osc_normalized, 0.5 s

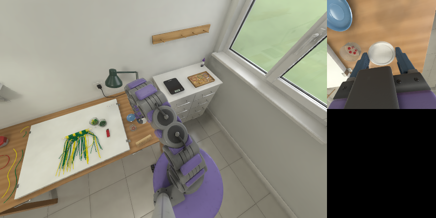R 541 109 89, 0 -1 -100, 0 -100 1, 69. Camera 39 114 981, 51 -21 -84, -38 -92 0

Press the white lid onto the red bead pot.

[0.102, 0.573, 0.061, 0.000, 0.000, 0.000, -0.26]
